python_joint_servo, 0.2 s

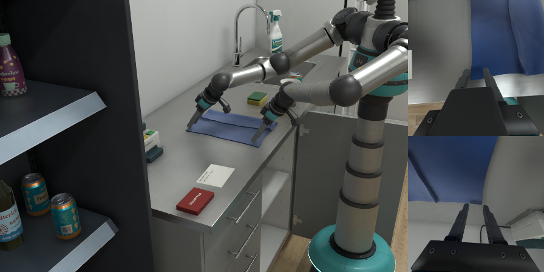R joints 53 21 -43 51 14 -73 65, 609 -307 948, 40 -40 -83, 71 71 0, 34. L joints 74 16 -105 98 47 -52 53, 418 -102 948, 35 -37 -86, -71 -71 1, 34. Torso joints 371. Camera 1010 1239 1677, -25 -86 -44, -96 29 -3
right.servo_j([0.924, 0.369, -0.742, 0.883, 0.242, -1.274, 1.128])
right.gripper.move(0.034)
left.servo_j([1.296, 0.287, -1.828, 1.715, 0.818, -0.913, 0.930])
left.gripper.move(0.034)
torso.move(0.371)

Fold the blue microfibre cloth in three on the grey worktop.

right.servo_j([0.924, 0.338, -0.747, 0.793, 0.227, -1.203, 1.130])
left.servo_j([1.260, 0.275, -1.838, 1.671, 0.791, -0.884, 0.923])
